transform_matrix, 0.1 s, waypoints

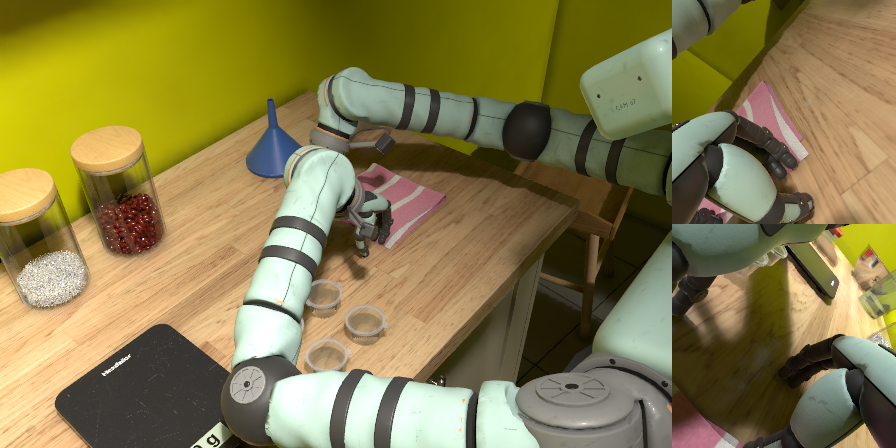R 615 29 13, 0 2 -100, 0 100 2, 61, tips 12 2 104, 18 75 105, 3 76 105. L 511 14 13, 0 -1 -100, -7 100 -1, 24, tips 13 -21 104, 18 -58 105, 3 -58 105. Camera 43 587 666, 53 -56 -64, -75 -66 -4
right matrix: -1.000 0.003 0.001 0.615 0.003 1.000 0.017 0.029 -0.001 0.017 -1.000 0.013; gripper: 0.061; thumb: 0.012 0.002 0.104; index: 0.018 0.075 0.105; middle: 0.003 0.076 0.105
left matrix: -0.997 -0.072 -0.002 0.511 -0.072 0.997 -0.005 0.014 0.002 -0.005 -1.000 0.013; gripper: 0.024; thumb: 0.013 -0.021 0.104; index: 0.018 -0.058 0.105; middle: 0.003 -0.058 0.105

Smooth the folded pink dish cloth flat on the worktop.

right matrix: -1.000 0.003 0.000 0.616 0.003 1.000 0.023 0.028 0.000 0.023 -1.000 0.010; gripper: 0.060; thumb: 0.013 0.005 0.105; index: 0.018 0.074 0.106
left matrix: -0.994 -0.111 0.001 0.502 -0.111 0.994 -0.002 0.009 -0.001 -0.002 -1.000 0.012
